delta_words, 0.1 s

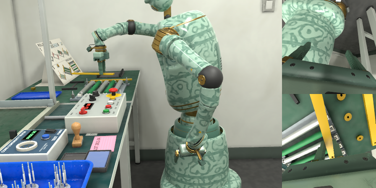R -239 313 1741, 0 100 1, 30 -1 95, 23. L 197 680 1334, -9 78 63, -99 1 -15, 110. Base. Camera 1165, -1 25 97, 100 4 0

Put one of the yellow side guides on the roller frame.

R left 11 near 52 cw 3 close 9 L right 0 B500500500
